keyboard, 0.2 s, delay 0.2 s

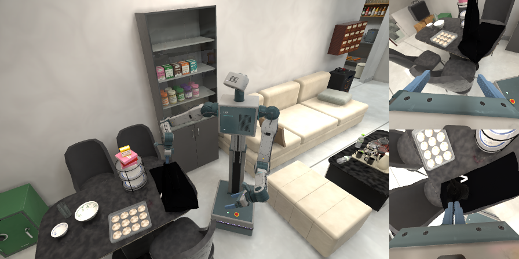R -289 1014 1121, -18 97 -16, -14 14 98, 3. L 140 1063 775, -79 56 23, 45 29 85, 110. Camera 2162, -4 55 83, 100 8 0

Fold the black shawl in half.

R> x1
